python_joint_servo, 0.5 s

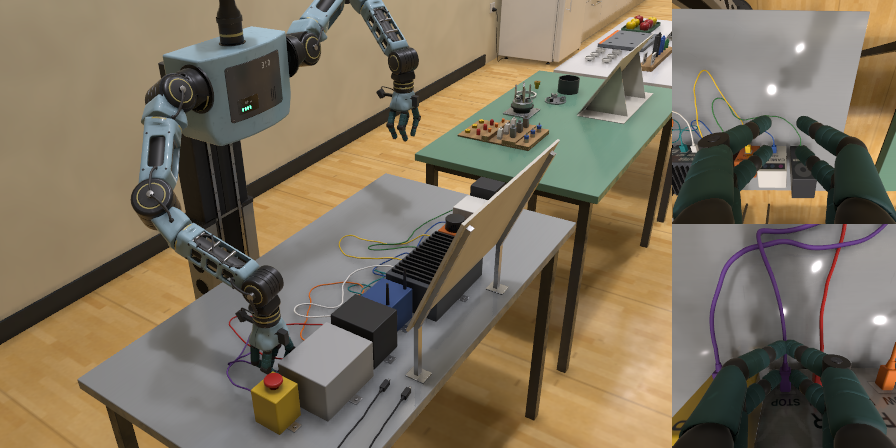R joints 32 46 -48 64 59 -70 -81, 477 -401 48, 0 0 -100, 0 100 0, 0, tips 18 -3 130, 19 6 131, -19 12 130, -19 -10 130. L joints 12 124 -41 131 103 -50 -69, 300 418 281, 0 0 -100, -1 100 0, 25, tips 18 20 131, 19 -21 131, -19 -20 131, -19 21 131. Torso joints 864. Base. Camera 1325 -1191 1051, -55 68 -49, 79 61 -6
right.servo_j([0.559, 0.809, -0.837, 1.114, 1.034, -1.214, -1.415])
right.gripper.move(0.000)
right.move_thumb(0.018, -0.003, 0.130)
right.move_index(0.019, 0.006, 0.131)
right.move_middle(-0.019, 0.012, 0.130)
right.move_ring(-0.019, -0.010, 0.130)
left.servo_j([0.209, 2.160, -0.710, 2.279, 1.792, -0.877, -1.213])
left.gripper.move(0.025)
left.move_thumb(0.018, 0.020, 0.131)
left.move_index(0.019, -0.021, 0.131)
left.move_middle(-0.019, -0.020, 0.131)
left.move_ring(-0.019, 0.021, 0.131)
torso.move(0.864)
base.move(0.000, 0.000, 0.000)

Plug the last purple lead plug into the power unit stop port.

right.servo_j([0.549, 0.852, -0.826, 1.192, 1.044, -1.249, -1.383])
right.gripper.move(0.024)
right.move_thumb(0.018, -0.020, 0.131)
right.move_index(0.019, 0.020, 0.130)
right.move_middle(-0.019, 0.020, 0.131)
right.move_ring(-0.019, -0.020, 0.131)
left.servo_j([0.208, 2.158, -0.708, 2.277, 1.791, -0.879, -1.212])
left.move_index(0.019, -0.020, 0.131)
base.move(0.000, 0.000, -0.001)
